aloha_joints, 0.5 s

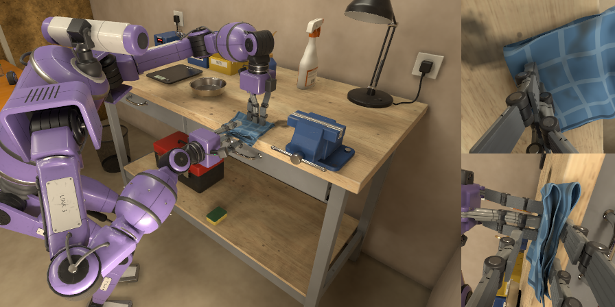R joints 43 65 -11 139 -157 24 130, 582 -54 912, 71 70 -3, -2 -3 -100, 40. L joints 131 52 -70 85 98 -101 18, 657 21 919, 0 0 -100, -71 -70 0, 0. Torso joints 235. Camera 517 -917 1397, 5 83 -55, 100 -6 0
[2.294, 0.909, -1.224, 1.475, 1.716, -1.757, 0.306, 0.00, 0.750, 1.141, -0.199, 2.428, -2.734, 0.425, 2.271, 0.31, 0.235]

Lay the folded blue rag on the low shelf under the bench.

[2.292, 0.906, -1.223, 1.486, 1.718, -1.755, 0.319, 0.00, 0.749, 1.134, -0.195, 2.426, -2.721, 0.427, 2.253, 0.25, 0.234]
